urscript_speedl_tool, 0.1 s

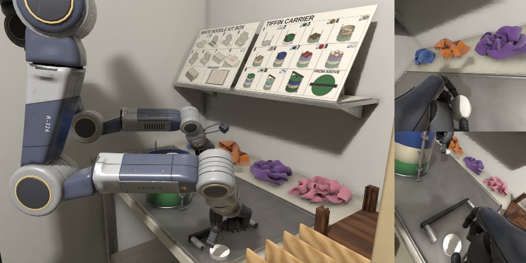R 53 393 595, -12 99 7, 52 0 85, 32, tips 15 14 108, 16 79 109, 6 43 74, -10 40 66, -21 39 59. L 50 381 988, 14 99 -4, -27 0 -96, 26, tips 16 -18 107, 17 -75 108, 7 -44 66, -10 -41 59, -21 -40 53. Base. Camera 1240, 0 23 97, 100 0 0

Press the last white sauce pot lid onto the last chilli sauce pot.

speedl(in_tool([0.000, 0.000, 0.000, 0.00, 0.00, 0.00]), a=5) # right
rq_move(168) # right
set_thumb([0.000, 0.000, 0.000]) # right
set_index([0.000, 0.000, 0.000]) # right
set_middle([0.000, 0.000, 0.000]) # right
set_ring([0.000, 0.000, 0.000]) # right
set_little([0.000, 0.000, 0.000]) # right
speedl(in_tool([-0.017, 0.098, -0.220, 0.00, 0.00, 0.00]), a=5) # left
rq_move(226) # left
set_thumb([0.000, 0.000, 0.000]) # left
set_index([0.000, 0.000, 0.000]) # left
set_middle([0.000, -0.010, -0.006]) # left
set_ring([0.000, 0.000, 0.000]) # left
set_little([-0.004, -0.010, -0.007]) # left
set_base([0.000, 0.000, 0.00])
